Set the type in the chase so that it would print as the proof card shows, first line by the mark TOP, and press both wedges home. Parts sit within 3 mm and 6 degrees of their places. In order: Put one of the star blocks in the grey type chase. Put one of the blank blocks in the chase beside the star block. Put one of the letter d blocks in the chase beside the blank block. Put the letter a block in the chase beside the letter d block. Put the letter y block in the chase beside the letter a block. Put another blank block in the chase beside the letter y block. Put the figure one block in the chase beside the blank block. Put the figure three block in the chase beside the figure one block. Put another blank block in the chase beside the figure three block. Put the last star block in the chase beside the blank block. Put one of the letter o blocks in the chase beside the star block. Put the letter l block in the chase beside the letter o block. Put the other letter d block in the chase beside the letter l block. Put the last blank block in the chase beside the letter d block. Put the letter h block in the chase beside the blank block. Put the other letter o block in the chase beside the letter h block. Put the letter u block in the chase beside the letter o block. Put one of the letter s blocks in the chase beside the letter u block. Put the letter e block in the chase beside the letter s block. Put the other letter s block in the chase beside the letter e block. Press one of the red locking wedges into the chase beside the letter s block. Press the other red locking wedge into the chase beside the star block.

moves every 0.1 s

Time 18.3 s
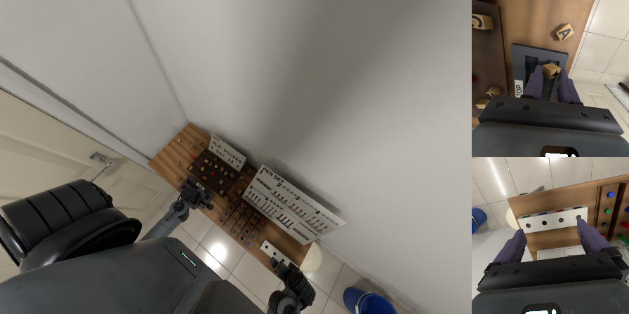C568 R551710198499600500422500562094e489629137 L452734274500600499439499421030e410634207 E537569

L519488499497500503500
L528493500495500504500
L534497500493500505500
L534500498493500505500
L530502497494500505500
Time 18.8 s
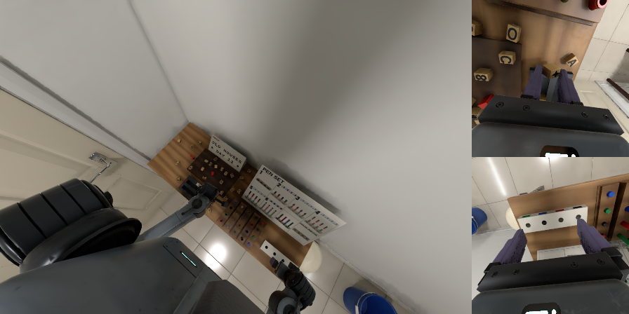C568 R552710198499600500422500562094e489629137 L468731273492599489439486422030e409641222 E537569

L519509497496500503500
L509516499498500501500
L503517498499500500500
L501513499
L500507500
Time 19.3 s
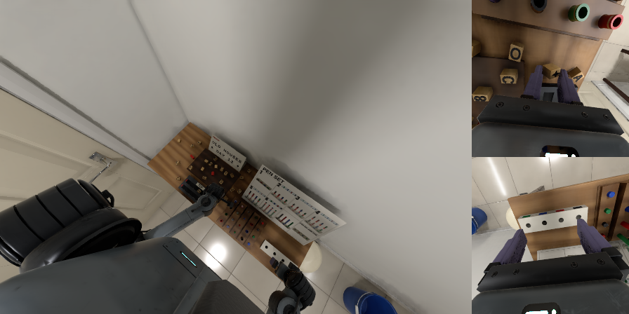C568 R552710198499600500422500562094e489629137 L472738272489598486440482422030e416645226 E537569

hold
hold
L499503500
L499505501
L500504501
L500503501500500500516
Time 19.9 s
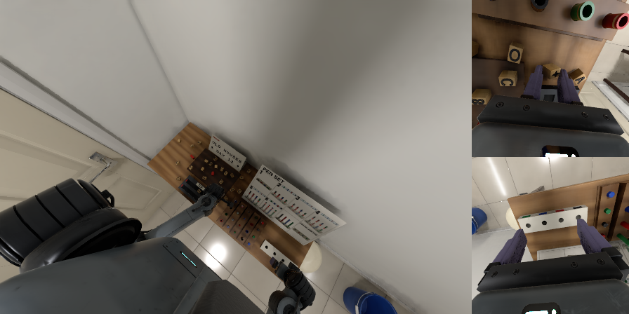C568 R552710198499600500422500562094e489629137 L472740273490598486439483422030e417645226 E537569

hold
L500501500
hold
hold
hold
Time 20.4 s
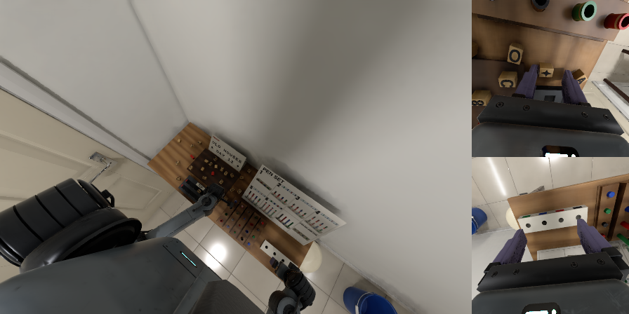C568 R552710198499600500422500562094e489629137 L472740273490598486439482422046e418645226 E537569

L500499500
L500494500
L500488500
L502484501504500497500
L505483502507500494488
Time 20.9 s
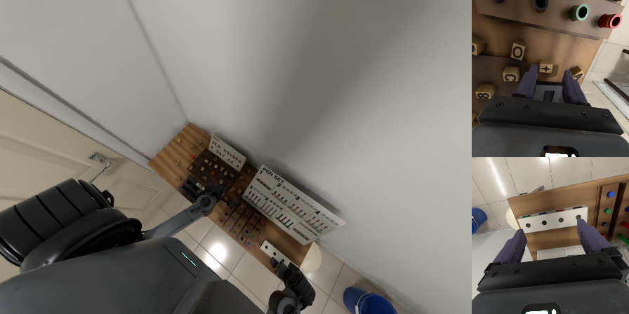C568 R552710198499600500422500562094e489629137 L473736273491599488439486422046e415644225 E537569

L505487502509500493500e483492491
L504492503509500494500e485493493
L502496502505500496500e492496495
hold
hold
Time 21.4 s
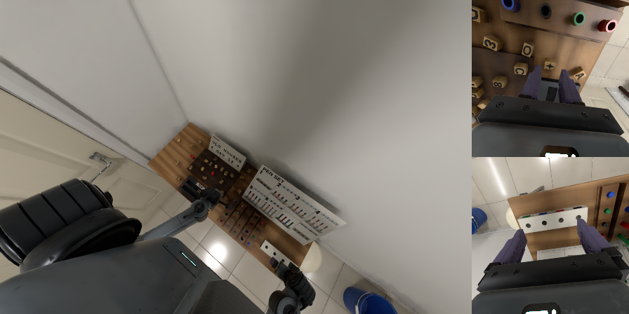C568 R552710198499600500422500562094e489629137 L474731274500600499439500421034e409641222 E537569

hold
hold
hold
L500504501
L500509502
L501513501
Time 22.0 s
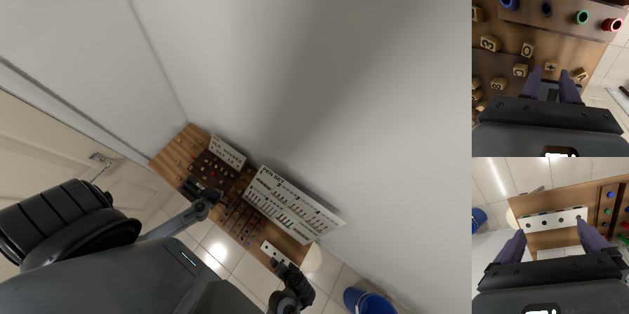C568 R552710198499600500422500562094e490629137 L474734274500600499438499421034e410642222 E537569

L501515500
L500512500
L499508500
hold
L500501500
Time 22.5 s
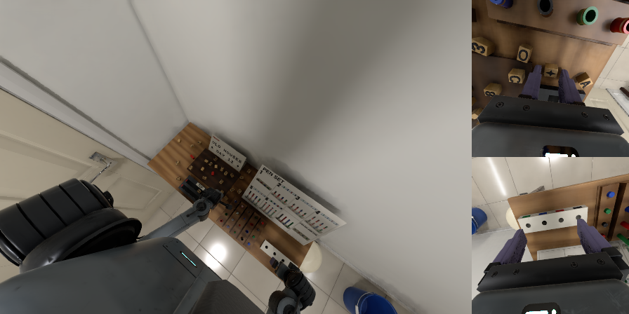C568 R552710198499600500422500562094e490629137 L474739274500600499438500421034e413642222 E537569

hold
L500500500500500500479
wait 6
L500501500500500500491
hold
hold
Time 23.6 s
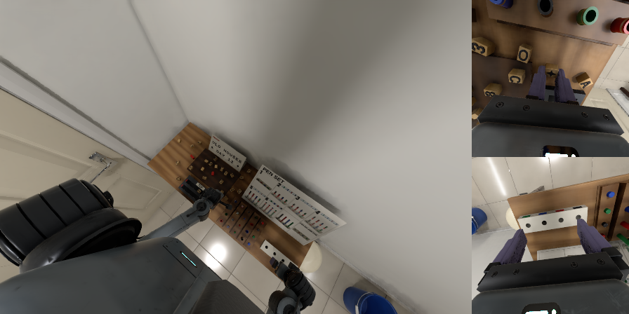C568 R552710198499600500422500562094e489629137 L474739274500600499438500421021e413642222 E537569

L500493500
L498484499
L491475499502500499500
L482471499504500497500
L465481499505500496500
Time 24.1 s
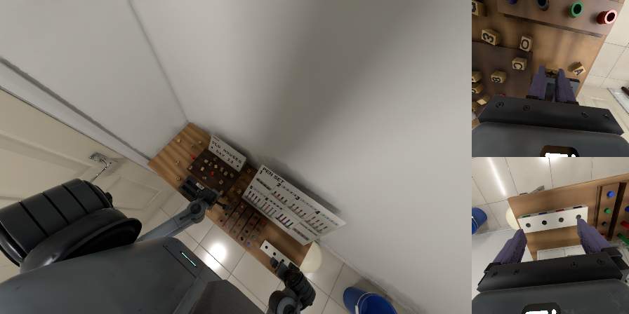C568 R552710198499600500422500562094e489629137 L470729274503600502439503421021e406638218 E537569

L454495499507500494500e486470457
L456508499508500494500
L466514499506500496500
L482515500503500497500
L494512501
